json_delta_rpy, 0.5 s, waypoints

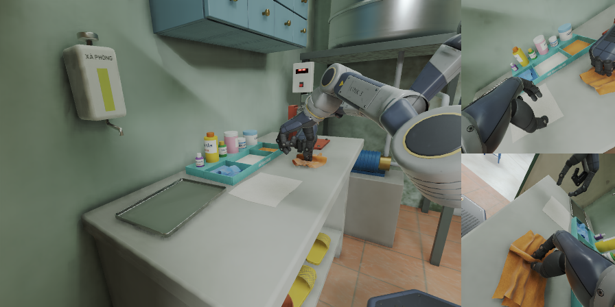R 517 -144 16, 0 0 -100, -2 100 0, 0, tips 15 35 125, 24 48 125, 8 50 126, -10 40 63, -21 39 57. L 482 93 113, 4 -19 -98, -100 6 -5, 42, tips 15 -18 124, 24 -75 125, 6 -75 125, -10 -41 66, -21 -39 59. Base. Camera 250 731 312, 58 -76 -29, -81 -59 -5

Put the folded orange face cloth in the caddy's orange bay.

{"right": {"position": {"x": 0.7, "y": -0.9, "z": 24.9}, "rotation": {"roll": -0.4, "pitch": 0.4, "yaw": -0.2}, "thumb": {"thumb_x": 2.8, "thumb_y": 24.8, "thumb_z": -9.1}, "index": {"index_x": -2.8, "index_y": -8.4, "index_z": -3.8}, "middle": {"middle_x": -3.0, "middle_y": -11.4, "middle_z": -6.1}, "ring": {"ring_x": 0.1, "ring_y": -0.1, "ring_z": -5.0}, "little": {"little_x": -0.2, "little_y": 1.1, "little_z": -4.2}}, "left": {"position": {"x": 0.6, "y": -1.0, "z": -0.8}, "rotation": {"roll": 0.1, "pitch": 0.0, "yaw": 0.0}, "grip": 0.43, "thumb": {"thumb_x": -0.1, "thumb_y": 0.0, "thumb_z": 0.0}, "index": {"index_x": 0.0, "index_y": -0.1, "index_z": 0.0}, "middle": {"middle_x": 0.0, "middle_y": -0.1, "middle_z": -0.3}, "ring": {"ring_x": 0.0, "ring_y": -0.1, "ring_z": 0.2}, "little": {"little_x": 0.1, "little_y": -0.2, "little_z": -0.2}}, "base": {"forward": 0.4, "left": 0.4, "turn_left": 0.0}}
